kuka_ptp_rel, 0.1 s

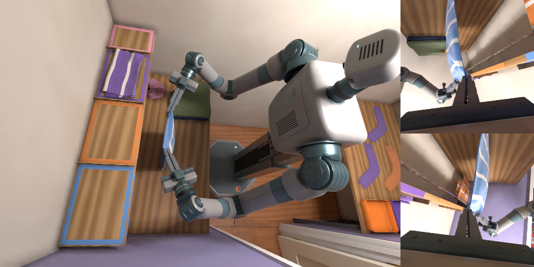R joints 19 9 1 120 67 -88 140, 583 -65 404, 37 86 -36, -93 36 -9, 3. L joints 18 14 7 119 74 -90 137, 582 132 402, 38 -85 -36, 92 38 8, 3. Torso joints 939. Base. Camera 577 339 1202, -16 -35 -92, -98 -1 17

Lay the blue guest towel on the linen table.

R: PTP_REL {A1 -1.62, A2 0.20, A3 0.17, A4 1.36, A5 0.37, A6 -0.18, A7 0.21}
R: GRIP(2.7)
L: PTP_REL {A1 -1.93, A2 -0.11, A3 0.71, A4 1.53, A5 0.43, A6 -0.39, A7 0.02}
L: GRIP(1.7)
